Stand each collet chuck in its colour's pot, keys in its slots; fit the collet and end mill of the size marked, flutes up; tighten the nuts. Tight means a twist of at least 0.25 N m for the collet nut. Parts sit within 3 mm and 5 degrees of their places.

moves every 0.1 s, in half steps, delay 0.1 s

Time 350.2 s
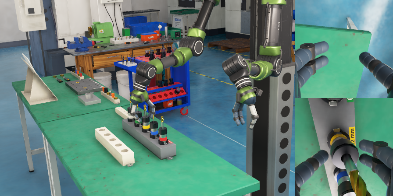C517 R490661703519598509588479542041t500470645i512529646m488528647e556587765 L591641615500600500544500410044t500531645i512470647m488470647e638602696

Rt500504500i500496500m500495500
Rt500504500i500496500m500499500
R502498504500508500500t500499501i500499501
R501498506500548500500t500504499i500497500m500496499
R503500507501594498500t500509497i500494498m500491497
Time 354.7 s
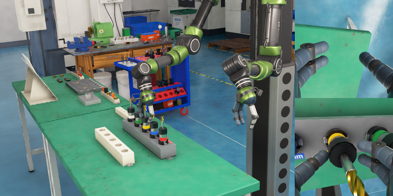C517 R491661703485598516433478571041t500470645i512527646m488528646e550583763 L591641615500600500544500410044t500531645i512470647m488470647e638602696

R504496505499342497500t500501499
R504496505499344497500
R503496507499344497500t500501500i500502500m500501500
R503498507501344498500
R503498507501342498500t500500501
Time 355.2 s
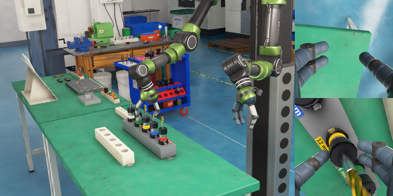C517 R490661704479598494406478473041t500470645i512528646m488529646e547578759 L591641615500600500544500410044t500531645i512470647m488470647e638602696

R503498507501342498500
R501496506501342498500t500499500
R500498507503344499500t500499500m500501500
R499498506503344499500
R499498506502342501500
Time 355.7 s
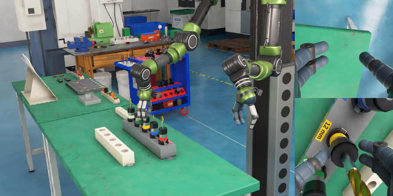C517 R490661704496598478480478405043t500470645i512529646m488530646e548578757 L591641615500600500544500410044t500531645i512470647m488470647e638602696

R498496503502342501500
R500498504502342501500
R498498503502342504500
R499498502501342503500
R497498501501344503500
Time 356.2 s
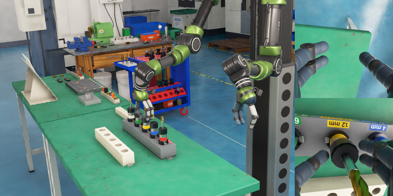C517 R490661703517598486575478438043t500470645i512529646m488530646e553583760 L591641615500600500544500410044t500531645i512470647m488470647e638602696

R498498499501344503500
R498498499501344503500
R498498499498350503500
R497498501498392503500
R497498501498438503500
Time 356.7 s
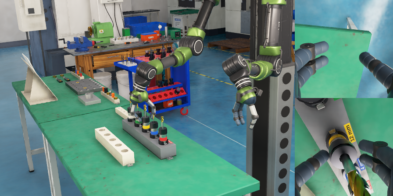C517 R490660703521598507592478532043t500470645i512529646m488530646e556586764 L591641615500600500544500410044t500531645i512470647m488470647e638602696

hold
R501498503
hold
hold
R501500503t500503500i500497500m500496500
R502504501t500504500i500496500m500495500
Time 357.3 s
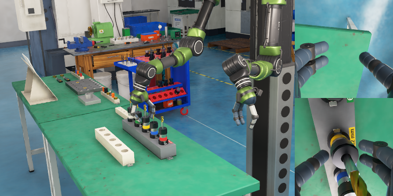C517 R490661703519598509588479542042t500470645i512529646m488529646e556587765 L591641615500600500544500410044t500531645i512470647m488470647e638602696

Rt500504500
Rt500504500i500496500m500495500
Rt500501500m500499500
R502500504500508500500t500501500i500500501m500499500
R501500506500546500500t500504499i500498500m500497499
R502500508500592500500t500505499i500497499m500496499
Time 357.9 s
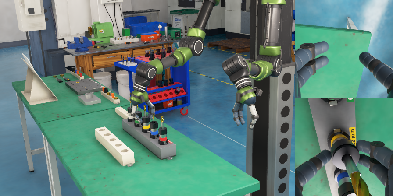C517 R490661703519598508589479540035t500473645i512526647m488526647e556586765 L591641615500600500544500410044t500531645i512470647m488470647e638602696

R502500508500626500500t500506499i500496499m500495499
R502500508500644500500
R502498508500650500500
R504498509502652501500
R505498508502654501500
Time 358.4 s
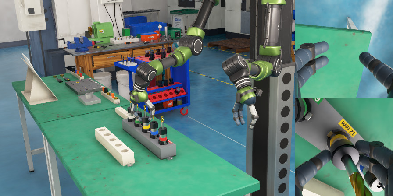C517 R490661703519598490588478457034t500474645i512525646m488525646e554584761 L591641615500600500544500410044t500531645i512470647m488470647e638602696

R505498508503654499500
R506500506503654499500
R506498506501652498500
R507498504501652498500
R505498503501652498500
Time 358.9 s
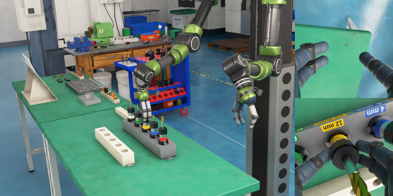C517 R490661704501598478506478403034t500474645i512525646m488525647e550579758 L591641615500600500544500410044t500531645i512470647m488470647e638602696

R506498501501652498500
R506498501501652498500
R504498500501652498500
R503498499499654497500
R503498499499654497500
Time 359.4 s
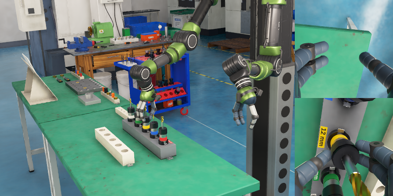C517 R491661703482598489418478446034t500474645i512525646m488525647e547577757 L591641615500600500544500410044t500531645i512470647m488470647e638602696

R503498499498654499500
R501498498498654499500
R501498498498646499500
R502498501497606498500
R502498501498562499500
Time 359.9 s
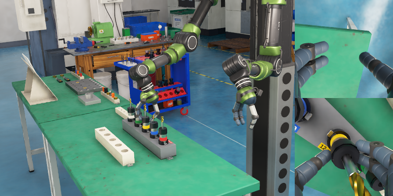C517 R491661703481598510412479543033t500474645i512525646m488525647e548580761 L591641615500600500544500410044t500531645i512470647m488470647e638602696

hold
hold
hold
hold
Rt500507498i500493498m500495499
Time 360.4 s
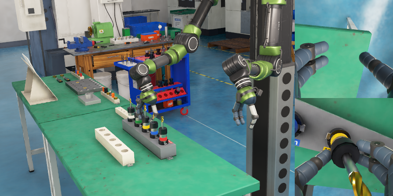C517 R491661703484598513421479558033t500475645i512526646m488524647e549581762 L591641615500600500544500410044t500531645i512470647m488470647e638602696

Rt500514495i500488496m500489497
R501498503499500502500t500522492i500481494m500483495
R501498503499506502500t500522491m500483494
R500498500499536502500i500480493m500482494
R498498499500572500500t500522492
R496496500500600500500
R496496500500608500500
